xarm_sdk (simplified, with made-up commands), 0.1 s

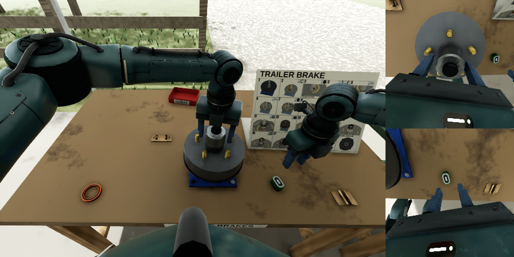R 399 -290 927, 1 0 -100, 26 -97 1, 38. L 465 -67 966, 0 0 -100, -26 -96 0, 74. Base. Head 0 44. Camera 111 0 1338, 72 0 -70, 0 -100 0
right.set_servo_cartesian([398.6, -290.3, 927.2, 179.7, -0.3, 15.0])
right.set_gripper_position(291)
left.set_servo_cartesian([464.7, -66.7, 966.4, -179.8, 0.0, -15.2])
left.set_gripper_position(572)
base.move(0.0, 0.0, 0.0)
head.move(0.1, 44.1)

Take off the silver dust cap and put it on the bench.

right.set_servo_cartesian([402.0, -299.9, 975.3, 179.6, 0.0, 15.0])
left.set_servo_cartesian([464.5, -67.1, 966.7, -179.9, 0.0, -15.3])
base.move(0.1, 0.1, 0.0)
